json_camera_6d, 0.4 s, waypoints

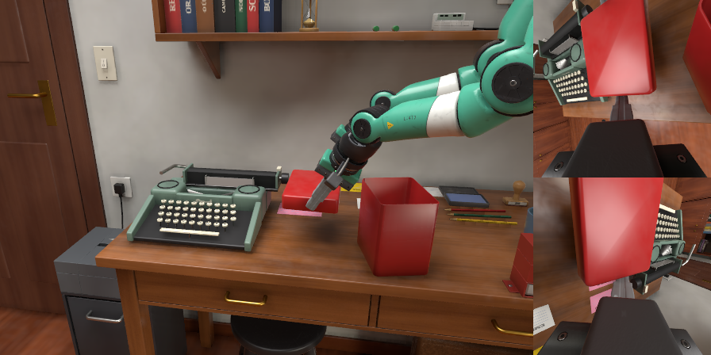R 132 -10 1021, -60 68 42, -76 -64 -6, 0. L 101 58 860, -36 62 70, 86 51 -2, 0. Base. Camera 497, -1 -93 -36
{"right": {"position": [0.132, -0.010, 1.021], "rotation": [-0.233, 0.358, -0.904, -0.763, -0.643, -0.058], "gripper": 0.000}, "left": {"position": [0.101, 0.058, 0.860], "rotation": [0.370, -0.590, 0.718, 0.857, 0.514, -0.020], "gripper": 0.000}, "base": [0.000, 0.000, 0.000]}

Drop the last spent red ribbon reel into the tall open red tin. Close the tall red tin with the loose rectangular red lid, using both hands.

{"right": {"position": [0.132, -0.047, 1.001], "rotation": [-0.224, 0.344, -0.912, -0.765, -0.642, -0.054], "gripper": 0.000}, "left": {"position": [0.101, 0.011, 0.850], "rotation": [0.380, -0.606, 0.699, 0.855, 0.519, -0.014], "gripper": 0.000}, "base": [0.000, 0.000, 0.000]}
